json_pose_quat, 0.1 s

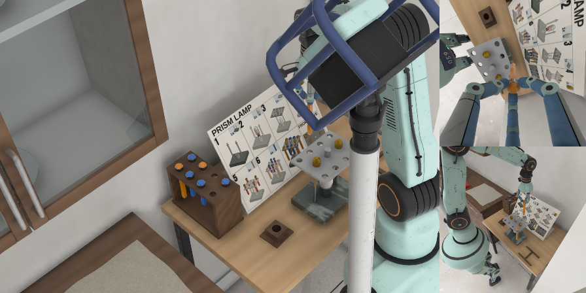R 420 -86 1132, 0 1 -100, 73 -68 0, 18, tips 0 -16 146, 16 9 146, -14 8 145. Base. Camera -539 819 2231, 61 -38 -70, -59 -80 -9
{"arm": {"position": [0.420, -0.086, 1.132], "rotation": [0.002, -0.917, -0.398, -0.002], "gripper": 0.018, "thumb": [0.000, -0.016, 0.146], "index": [0.016, 0.009, 0.146], "middle": [-0.014, 0.008, 0.145]}, "base": [0.000, 0.000, 0.000]}

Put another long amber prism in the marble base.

{"arm": {"position": [0.401, -0.132, 1.133], "rotation": [0.000, -0.926, -0.378, 0.001], "gripper": 0.003, "thumb": [0.000, -0.001, 0.138], "index": [-0.003, -0.003, 0.134], "middle": [0.003, -0.002, 0.135]}}
